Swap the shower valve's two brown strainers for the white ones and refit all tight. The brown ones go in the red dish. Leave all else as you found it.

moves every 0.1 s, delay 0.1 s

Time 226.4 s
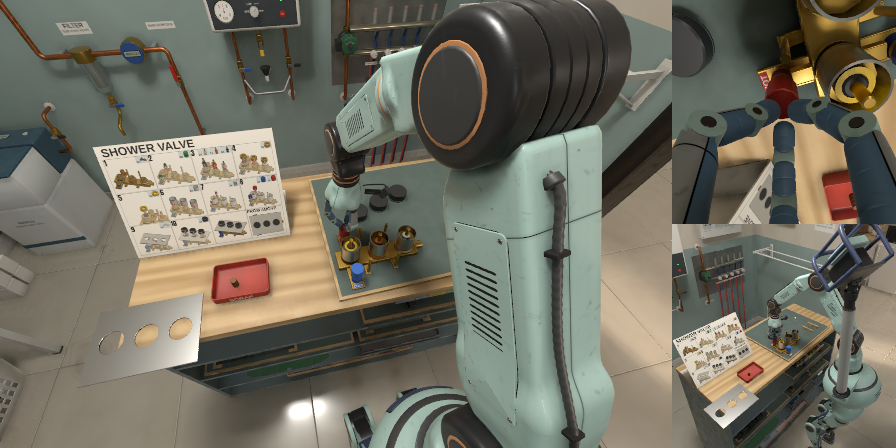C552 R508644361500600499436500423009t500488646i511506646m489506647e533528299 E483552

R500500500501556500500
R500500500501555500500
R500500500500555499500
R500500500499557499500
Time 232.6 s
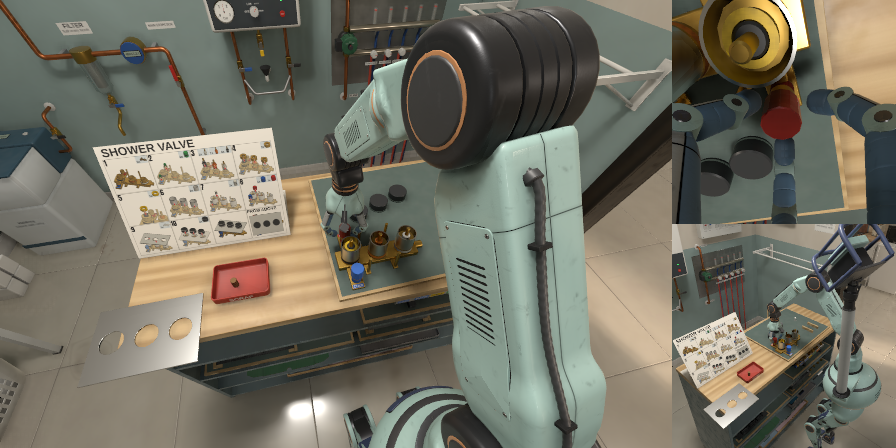C552 R508650361500600500415501552040t500472647i525514646m476514646e532531301 E483552

Rt500506499i496498500m504497500
hold
Rt500505500i496498500
Rt500504500i496498500m499500500
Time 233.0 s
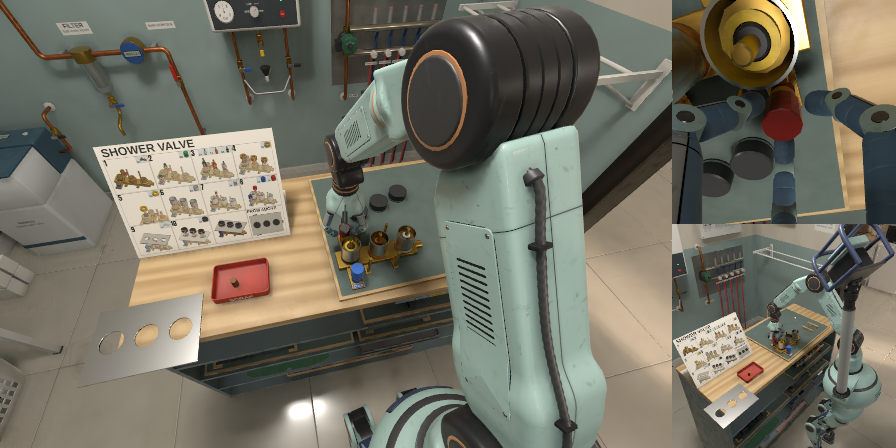C552 R508651361500600500415501552034t500476646i522513646m478513646e532530301 E483552

Rt500499500i496498500m499500500
Ri496498500
Ri496498500
Ri500499500m501500500
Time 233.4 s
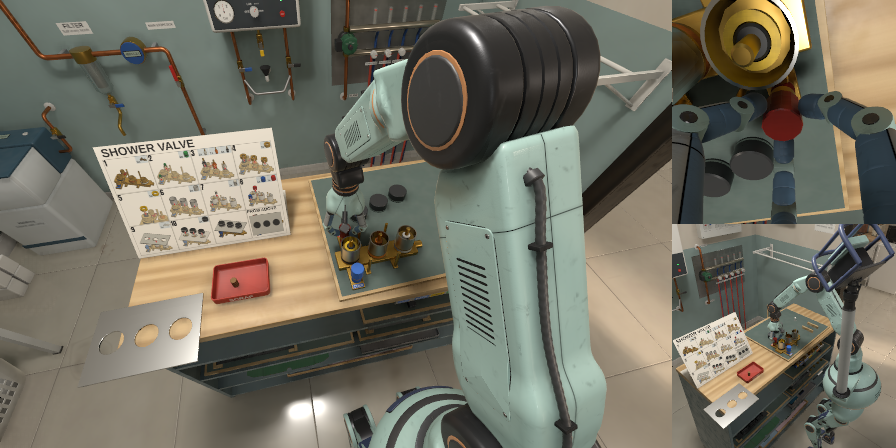C552 R508650361500600500415501552031t500476646i518510647m478513647e532530301 E483552

Rt500505499i495497498m506497498
Rt500510497i489494494m512493495
Rt500511495i486492492m514492493
R500501500t500508497i489494494m511494495
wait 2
R500498500t500508497m511494495
R500496500
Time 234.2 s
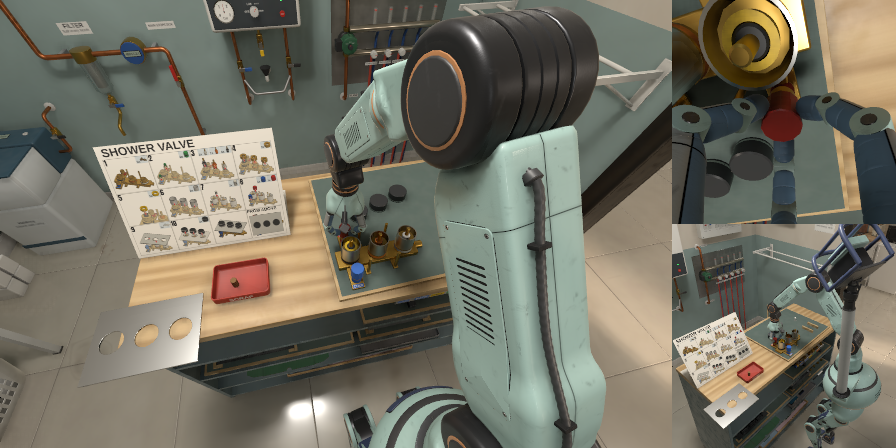C552 R508651361500600500415501552027t500478646i516510646m480512646e532531301 E483552

Rt500509496i489493494m512493494
Rt500510495i487492493m514492493
Rt500512495i486491492m516491493
hold
hold
